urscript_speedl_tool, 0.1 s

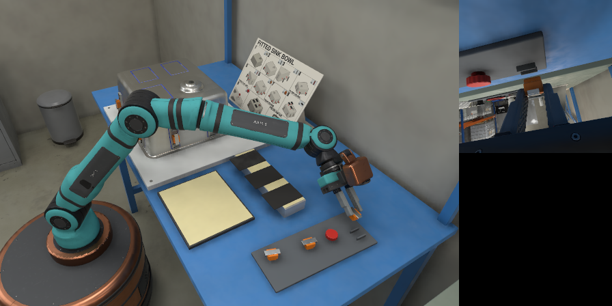R 359 750 670, 37 53 -76, 90 0 44, 23. Base. Camera 794, 0 63 78, 100 0 0

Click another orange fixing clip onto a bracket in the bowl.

speedl(in_tool([-0.006, 0.002, -0.148, -0.27, 0.31, -0.22]), a=5)
rq_move(255)
set_base([0.000, 0.000, 0.00])
